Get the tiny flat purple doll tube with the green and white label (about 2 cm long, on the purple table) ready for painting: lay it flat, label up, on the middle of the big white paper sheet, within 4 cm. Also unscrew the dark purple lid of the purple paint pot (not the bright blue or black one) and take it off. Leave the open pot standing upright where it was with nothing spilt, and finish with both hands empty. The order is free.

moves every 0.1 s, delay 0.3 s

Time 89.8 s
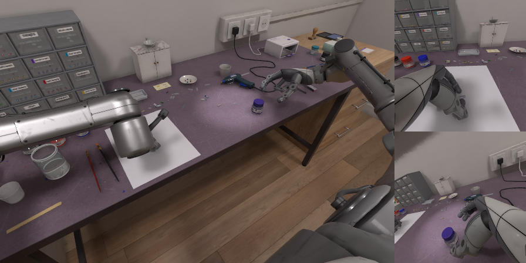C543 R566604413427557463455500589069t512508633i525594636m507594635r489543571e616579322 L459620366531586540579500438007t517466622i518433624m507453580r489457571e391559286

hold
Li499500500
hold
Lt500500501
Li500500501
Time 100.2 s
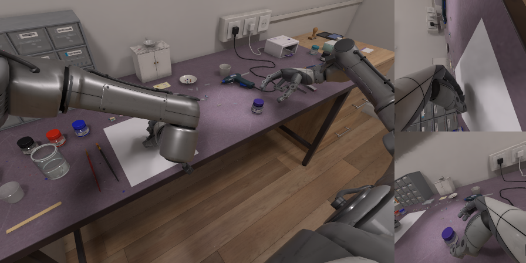C543 R566604413427557463455500589069t512508633i525594636m507594635r489543571e616579322 L458616364424560525470501405000t518456623i519442625m507453576r489456568e428530297

L501501498504504510500e514507503
L501502498505503511500e510512503
L501503497505503510500e506519504
L500503498504502509500e503518503
L500502498504502508500e502515502
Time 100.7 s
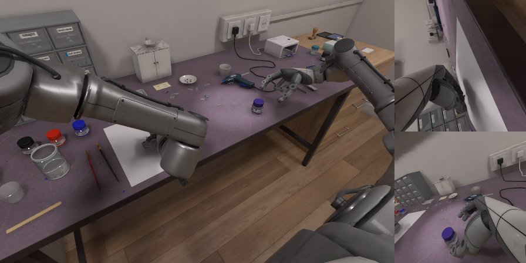C543 R565604413427557463455500589069t512508633i525594636m507594635r489543571e616579322 L458617364418545535461500408000t518456623i519442625m507453576r489456568e433530298

L500501498503502506500e502513502
L500501498502501504500e499510501
hold
hold
hold
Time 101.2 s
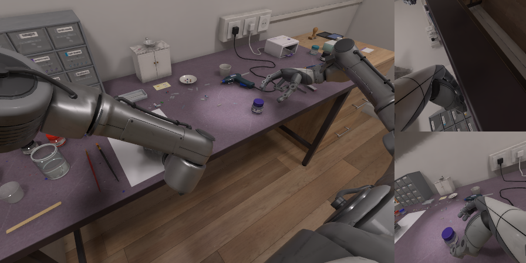C543 R565604413427557463455500589069t512508633i525594636m507594635r489543571e616579322 L458618364414530541457500410000t518456623i519442625m507453576r489456568e435537299

L500499499
L500500499e496506500
Le492510500
L499501499e491511500
Le494509500
L500501498
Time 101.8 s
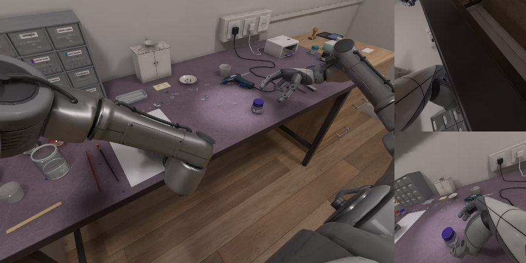C543 R565604413427557463455500589069t512508633i525594636m507594635r489543571e616579322 L458618364413528541457500410000t518456623i519442625m507453576r489456568e434539299

L500501498500501501500
L500500499
hold
hold
L500500499
